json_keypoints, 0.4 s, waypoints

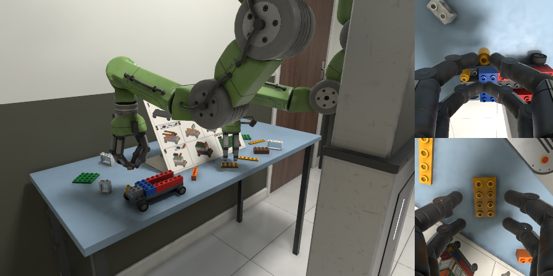R 369 -113 49, 0 0 -100, -69 72 0, 45, tips 19 -31 147, 18 31 147, -18 31 147, -18 -31 147. L 430 252 103, 1 0 -100, -7 -100 0, 11, tips 19 13 146, 18 -14 146, -18 -7 144, -18 7 144. Base. Camera -237 587 413, 69 -66 -31, -69 -72 0
{"right": {"points": [368.5, -113.1, 169.0, 391.4, -136.4, 49.1, 346.0, -89.4, 49.0], "thumb": [18.6, -30.8, 146.9], "index": [18.4, 30.6, 146.8], "middle": [-18.4, 30.7, 146.7], "ring": [-18.4, -30.6, 147.0]}, "left": {"points": [428.9, 252.2, 222.8, 429.2, 236.9, 102.8, 431.2, 267.5, 102.8], "thumb": [18.5, 13.0, 146.5], "index": [18.4, -13.6, 146.3], "middle": [-18.4, -6.7, 143.7], "ring": [-18.4, 6.8, 143.8]}, "base": [0.0, 0.0, 0.000]}

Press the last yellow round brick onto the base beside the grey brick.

{"right": {"points": [368.3, -113.1, 169.0, 391.2, -136.5, 49.1, 346.0, -89.7, 49.0], "thumb": [18.5, -30.5, 146.8], "index": [18.4, 30.1, 146.8], "middle": [-18.4, 31.0, 146.7], "ring": [-18.4, -30.2, 147.0]}, "left": {"points": [369.9, 276.0, 222.8, 368.8, 266.4, 102.8, 370.8, 286.3, 102.9], "thumb": [18.5, 5.9, 143.3], "index": [18.4, -3.8, 142.5], "middle": [-18.4, -4.0, 142.6], "ring": [-18.4, 4.1, 142.7]}, "base": [0.2, 0.0, 0.000]}
